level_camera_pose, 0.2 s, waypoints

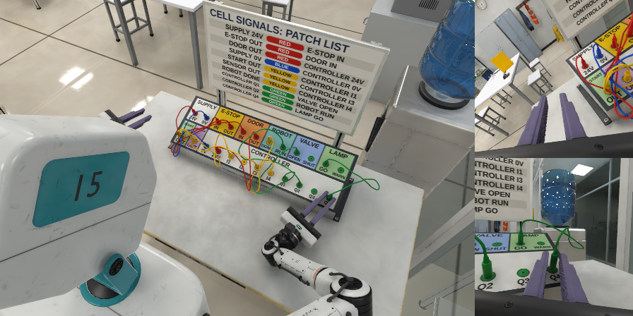R 304 894 538, 73 -13 67, 68 13 -72, 20. L -334 803 831, 44 34 83, 71 44 -55, 23. Base. Camera 981, 0 79 62, 100 0 0
R576724384573487567568513428020 L416701458544534583571544445023 B500500500

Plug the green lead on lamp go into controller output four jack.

R576724384573487567568513428000
